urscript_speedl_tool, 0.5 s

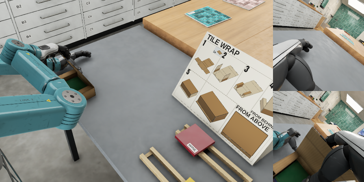R -316 619 831, 17 95 26, 54 -31 78, 83, tips 15 -2 124, 21 97 125, 4 95 126. L -236 745 1007, 96 27 -11, -10 -8 -99, 96, tips 15 36 106, 21 -130 107, 4 -130 108. Base. Camera 775, 0 68 74, 100 0 0

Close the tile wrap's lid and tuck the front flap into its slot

speedl(in_tool([0.044, -0.081, 0.114, 0.60, -0.05, 0.38]), a=5) # right
rq_move(38) # right
set_thumb([0.000, 0.000, 0.000]) # right
set_index([0.001, -0.004, 0.000]) # right
set_middle([0.000, 0.000, 0.000]) # right
speedl(in_tool([0.000, 0.000, 0.000, 0.00, 0.00, 0.00]), a=5) # left
rq_move(0) # left
set_thumb([0.000, 0.000, 0.000]) # left
set_index([0.000, 0.000, 0.000]) # left
set_middle([0.000, 0.000, 0.000]) # left
set_base([0.000, 0.000, 0.000])
